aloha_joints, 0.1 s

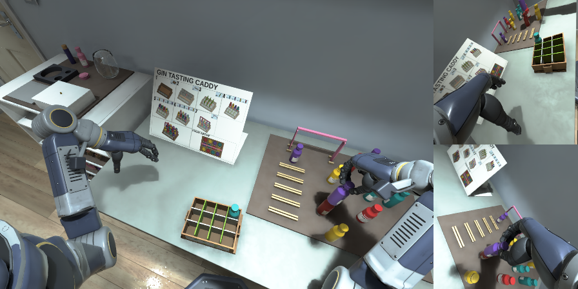R joints 34 21 -1 120 31 -113 -31, 404 -307 230, 0 0 -100, 96 29 0, 15, tips 15 30 124, 23 59 125, 6 61 125, -10 43 55, -22 42 51. L joints 43 29 -13 97 50 -115 -65, 428 299 183, 0 0 -100, -50 87 0, 96, tips 15 12 123, 21 -106 124, 4 -106 125, -13 -107 122, -28 -104 102. Torso joints 635. Base. Camera 109 9 711, 63 8 -78, 12 -99 0
[0.752, 0.507, -0.234, 1.686, 0.865, -2.014, -1.139, 1.00, 0.015, 0.012, 0.123, 0.021, -0.106, 0.124, 0.004, -0.106, 0.125, -0.013, -0.107, 0.122, -0.028, -0.104, 0.102, 0.599, 0.375, -0.015, 2.101, 0.537, -1.967, -0.541, 0.15, 0.015, 0.030, 0.124, 0.023, 0.059, 0.125, 0.006, 0.061, 0.125, -0.010, 0.043, 0.055, -0.022, 0.042, 0.051, 0.635, 0.000, 0.000, 0.000]

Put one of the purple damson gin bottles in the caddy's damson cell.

[0.752, 0.507, -0.234, 1.686, 0.865, -2.014, -1.139, 1.00, 0.015, 0.012, 0.123, 0.021, -0.106, 0.124, 0.004, -0.106, 0.125, -0.013, -0.107, 0.122, -0.028, -0.104, 0.102, 0.514, 0.319, -0.068, 2.186, 0.527, -1.969, -0.477, 0.00, 0.015, 0.041, 0.121, 0.022, 0.054, 0.124, 0.006, 0.055, 0.123, -0.010, 0.044, 0.055, -0.021, 0.041, 0.051, 0.635, 0.000, 0.000, 0.000]
